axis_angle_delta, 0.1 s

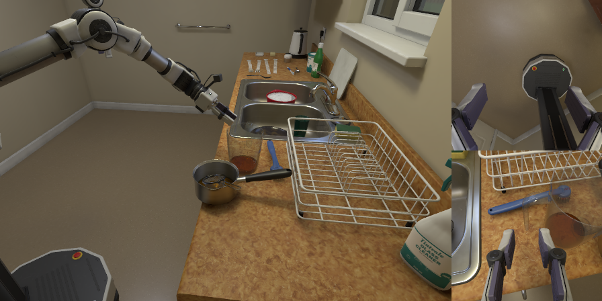R 788 -343 136, 46 -68 -57, -82 -58 3, 31. L 563 248 280, 0 0 -100, 0 -100 0, 96. Camera 242 -1002 537, 53 66 -53, 78 -62 1

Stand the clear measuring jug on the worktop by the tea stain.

done
